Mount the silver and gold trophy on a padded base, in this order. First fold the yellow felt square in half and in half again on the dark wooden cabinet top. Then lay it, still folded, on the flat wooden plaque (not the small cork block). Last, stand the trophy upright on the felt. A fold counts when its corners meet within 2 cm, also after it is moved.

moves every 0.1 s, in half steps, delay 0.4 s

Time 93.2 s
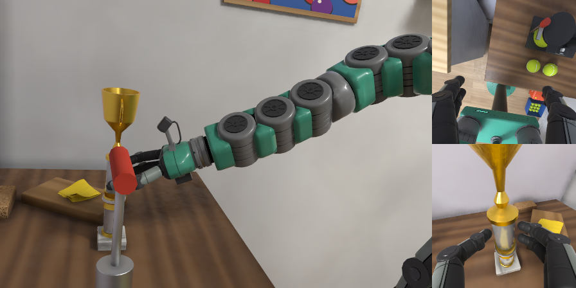C516 R464573426409541491490501600041t500471644i512530646m488530646e578513451 L544534286500600500456500590126t500575645i512426647m488426647e606454288

Rt500513496i500491498m500491498
Rt500514495i500490497m500490497
Rt500520492i500484495m500484495
Rt500523490i500482494m500482494
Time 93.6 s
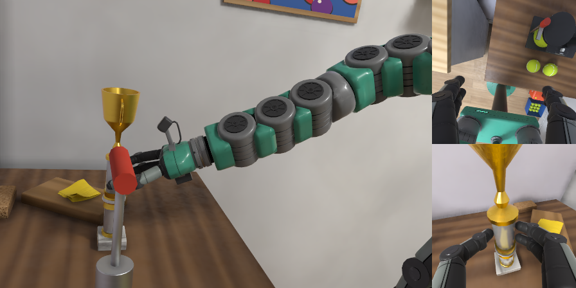C516 R464573426409541491490501600035t500474645i512526646m488526646e578512451 L544534286500600500456500590126t500575645i512426647m488426647e606454288

Rt500525489i500480493m500480493
Rt500527488i500478493m500477493
hold
hold
Rt500527488
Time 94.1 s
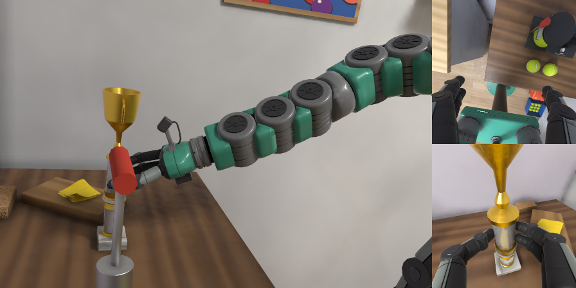C516 R464573425409541491490501600031t500477644i512525646m488525645e578512450 L544534286500600500456500590126t500575645i512426647m488426647e606454288

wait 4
R497486501
R497470503501500498500
R496448505
R495434509501500496500
R489432513501496496500
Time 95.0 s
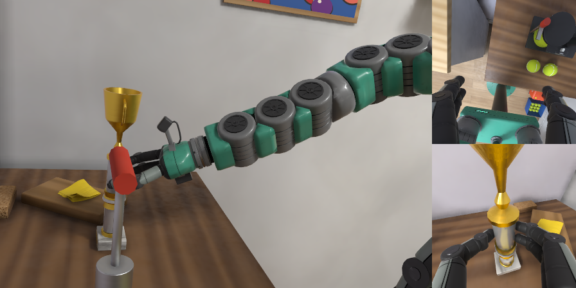C516 R464573425409541491490501600031t500477644i512525646m488525646e578512450 L544534286500600500456500590126t500575645i512426647m488426647e606454288

R484442518501492496500
R472454535501486498500
R463468549500482500500
R461482555500480500500
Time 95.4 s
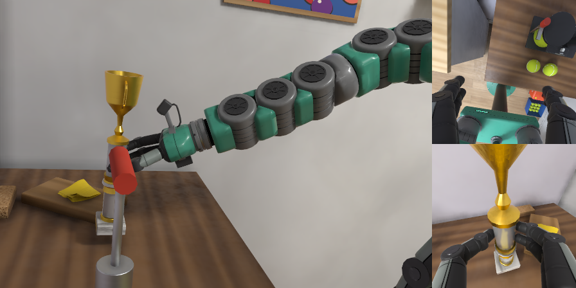C516 R463563427410543491491500600031t500477644i512525646m488525646e579502447 L544534286500600500456500590126t500575645i512426647m488426647e606454288

R464492554500480500500e467530519
R467496550500480500500e456520507
R467492544501482503500e450516499
R471492539501486503500e450512492
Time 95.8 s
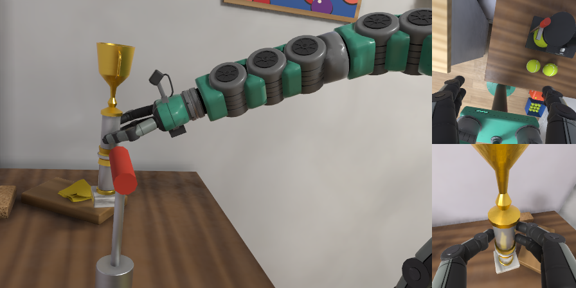C516 R458553433412545483481500598031t500477644i512524646m488525646e577498449 L544534286500600500456500590126t500575645i512426647m488426647e606454288

R474496534500486500500e448512492
R475494532500488500500e446512491
R475496532500488500500e442518492
R477494532502488501500e440524496
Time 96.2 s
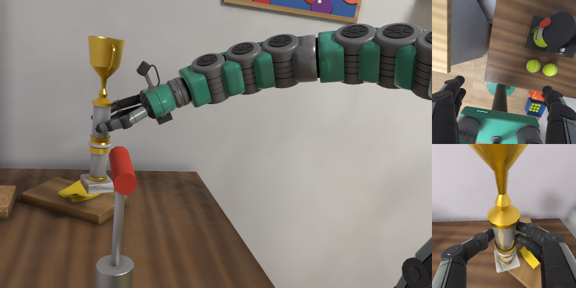C516 R450552444416545470466500594030t500477644i512525646m488525646e569504451 L544534286500600500456500590126t500575645i512426647m488426647e606454288

R478496531501488503500e442530502
R478498531499488502500e444536509
R477498526500488500500e446538516
R478502529500488500500e450542524
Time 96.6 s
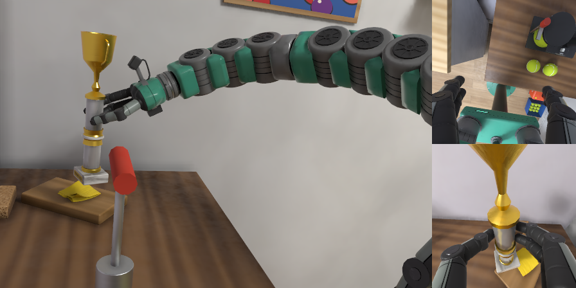C516 R445551450419545462457500590030t500477644i512525646m488525646e557507449 L544534286500600500456500590126t500575645i512426647m488426647e606454288

R479510527499490502500
R479524527499492502500
R485534520500494500500
R492540512
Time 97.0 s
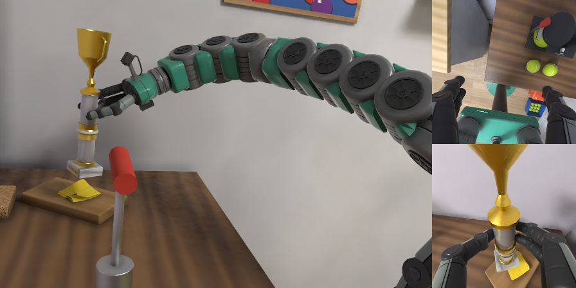C516 R441550456423545455449500586030t500477644i512525646m488525646e545514451 L544534286500600500456500590126t500575645i512426647m488426647e606454288

R496530507
R497522503499500502500t500526489i500478492m500477491
R499512504
hold
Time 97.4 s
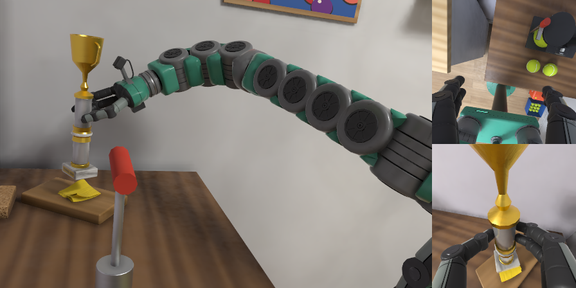C516 R436555461426545450444500583030t500477644i512525646m488525646e537524457 L544534286500600500456500590126t500575645i512426647m488426647e606454288

R500500500
hold
hold
hold
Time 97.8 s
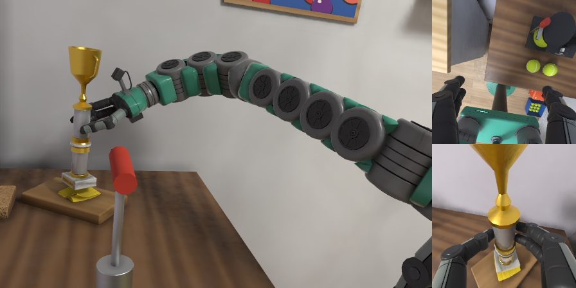C516 R436560462426544449443500582030t500477644i512524646m488525646e536528458 L544534286500600500456500590126t500575645i512426647m488426647e606454288

R500500500
R501502503
R501506503
R501508503
R502508501501500498500
R502510501
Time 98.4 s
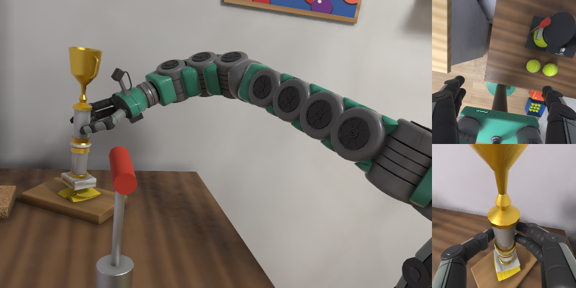C516 R436560462426544449443500582030t500477644i512524646m488525646e536528458 L544534286500600500456500590126t500575645i512426647m488426647e606454288

R500510500
R500510500
R500510500
R500510500
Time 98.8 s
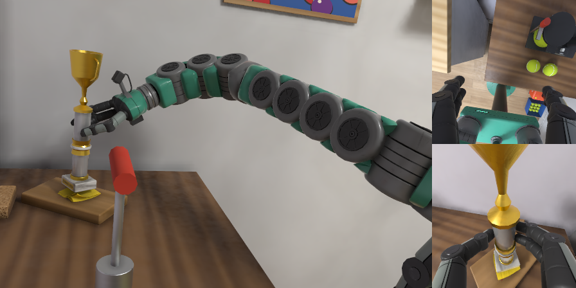C516 R436562463426545450443500582030t500477644i512524646m488525646e536529458 L544534286500600500456500590126t500575645i512426647m488426647e606454288

R500510500
R502510501
R502510501
R500512500
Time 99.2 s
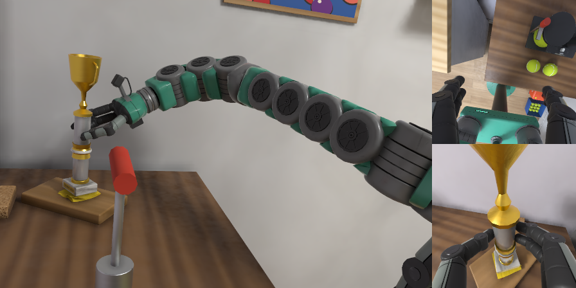C516 R436564463426545450443500582030t500477644i512524646m488525646e536530458 L544534286500600500456500590126t500575645i512426647m488426647e606454288

R500498500
hold
R501500503
hold
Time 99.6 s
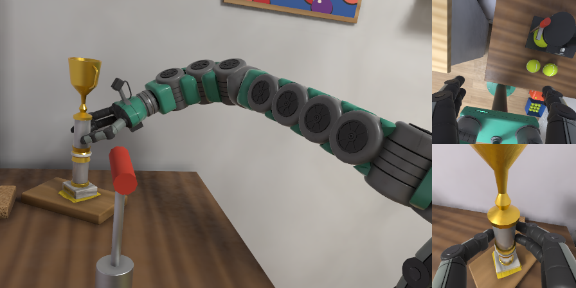C516 R436566463426545450443500582030t500477644i512524646m488525646e536531458 L544534286500600500456500590126t500575645i512426647m488426647e606454288

hold
hold
Rt500520493i500483494m500482494
Rt500507498i500494498m500494498
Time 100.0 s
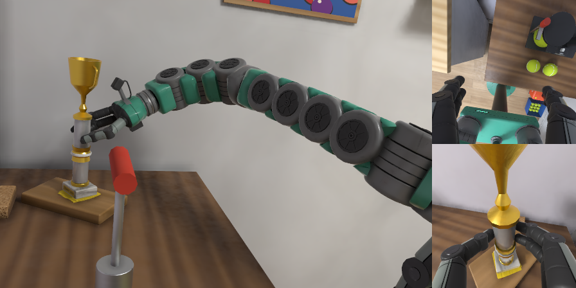C516 R436566463426545450443500582030t500477644i512524646m488525646e536530458 L544534286500600500456500590126t500575645i512426647m488426647e606454288

Rt500499500i500501500m500501500
Ri500501500m500501500
Rt500499500i500501500m500502500
Rt500499500i500502500m500502500
Rt500499500
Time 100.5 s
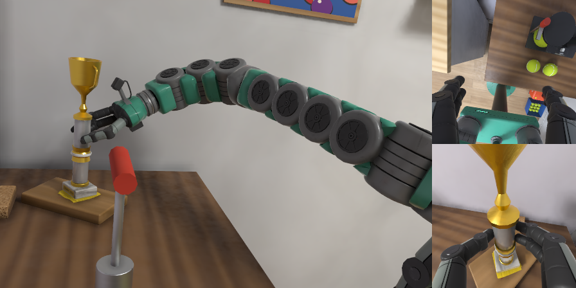C516 R436566463426545450443500582032t500476644i512525646m488525646e536530458 L544534286500600500456500590126t500575645i512426647m488426647e606454288

hold
Rt500498500i500502500m500501500
Rt500495500i500503500m500503500
hold
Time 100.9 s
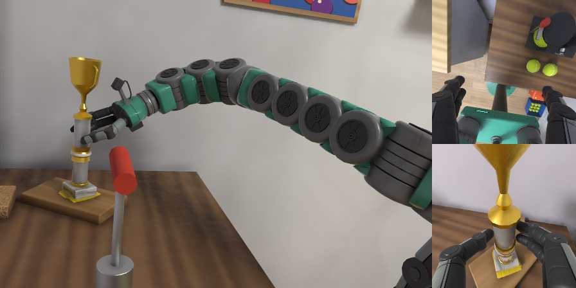C516 R436566463426545450443500583037t500474644i512528646m488528646e536530458 L544534286500600500456500590126t500575645i512426647m488426647e606454288

Rt500496501
Rt500496501i500503501m500503501
Rt500496501i500503501m500504501
Ri500503500
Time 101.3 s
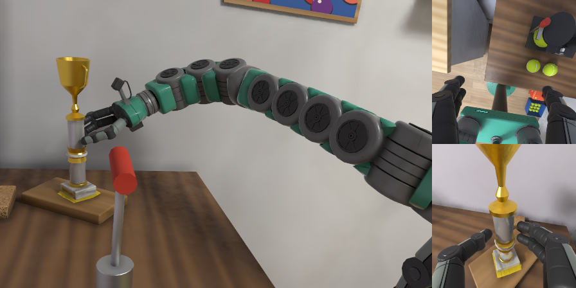C516 R436566463426545450443500583042t500471644i512530646m488530646e536530458 L544534286500600500456500590126t500575645i512426647m488426647e606454288

Rt500498500
Rt500498500i500502500m500502500
Rt500497500i500503500m500503500
hold
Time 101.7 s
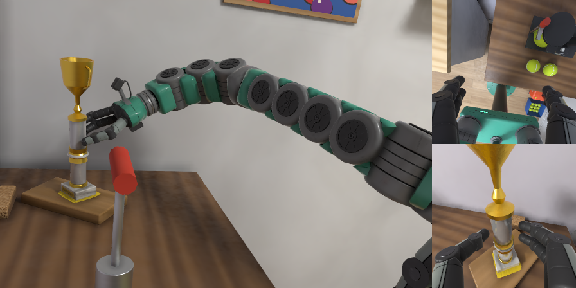C516 R436566463426545450443500582050t500466646i512533647m488533647e536530458 L544534286500600500456500590126t500575645i512426647m488426647e606454288

hold
R501500503t500498500i500502500m500502500
R517498512501500496500t500497500i500503500m500503500
R532494523504500493500
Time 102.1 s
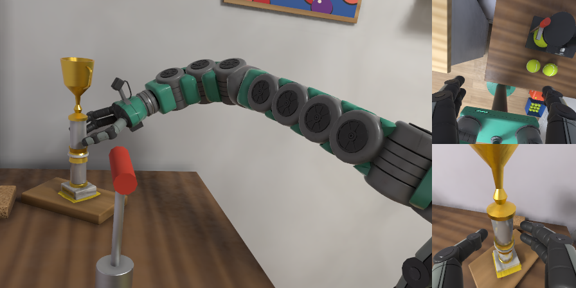C516 R436566463426545450443500583055t500463646i512536647m488536647e536530458 L544534286500600500456500590126t500575645i512426647m488426647e606454288

R543488529507500490500t500496500i500504500m500504500
R548486532509500486500m500502500
R554478536512500481500t500496500i500504500m500504500
R558470542516500476500e520440515
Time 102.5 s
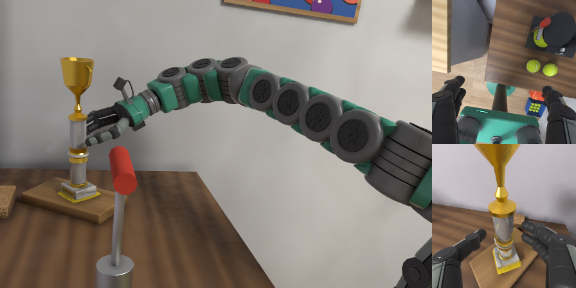C516 R438565464427547450444500583060t500461646i512538647m488538647e537530458 L544534286500600500456500590126t500575645i512426647m488426647e606454288

R561466540517500472500t500497500i500504500m500504500e523416520
R562462541519500473500e526410523
R552472536516500476500t500498500e519428519
R538476527512500483500e516448516
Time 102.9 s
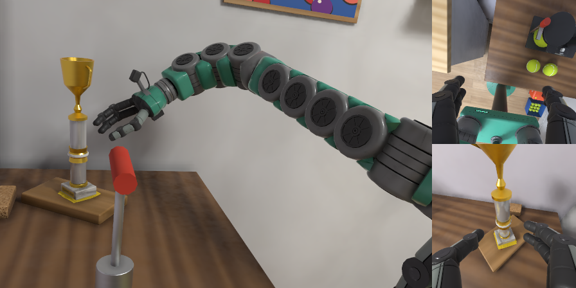C516 R449562472433558455444500583068t500457646i512542647m488542647e541525460 L544534286500600500456500590126t500575645i512426647m488426647e606454288

R521490513m500501500e506474508
R507498504501498496500t500499500e501494504
Re497500501
R498502499 L500500500
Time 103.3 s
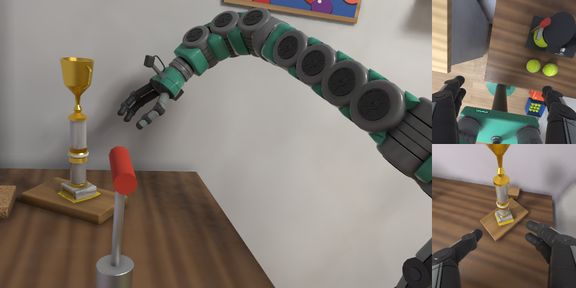C516 R461556480444574463444500583073t500454646i512545647m488545647e546508463 L544534286500600500456500590126t500575645i512426647m488426647e606454288

R498502499500500500500
hold
R500500500
hold
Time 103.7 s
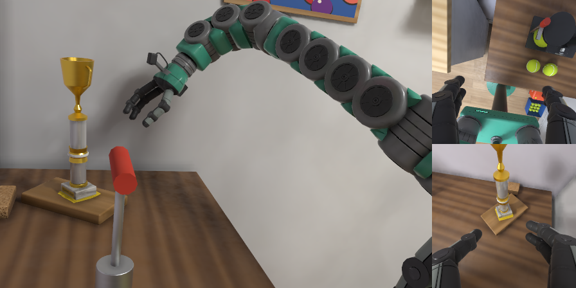C516 R463555481447576463444500583074t500454646i512545647m488545647e547505465 L544534286500600500456500590126t500575645i512426647m488426647e606454288

hold
hold
hold
hold
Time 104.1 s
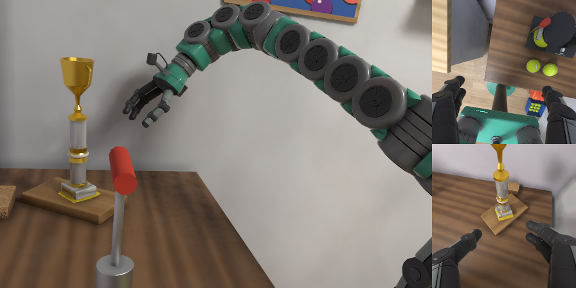C516 R463555481447576464444500583074t500454646i512545647m488545647e547505465 L544534286500600500456500590126t500575645i512426647m488426647e606454288

hold
hold
hold
hold
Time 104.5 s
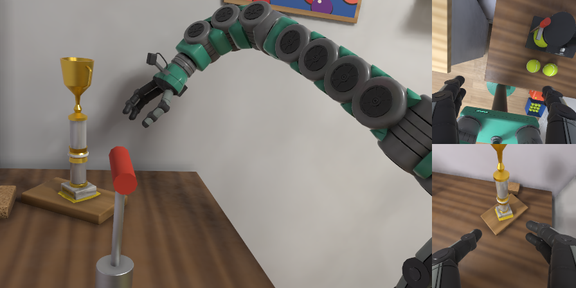C516 R462555481447576464444500583074t500454646i512545647m488545647e547505465 L544534286500600500456500590126t500575645i512426647m488426647e606454288

done
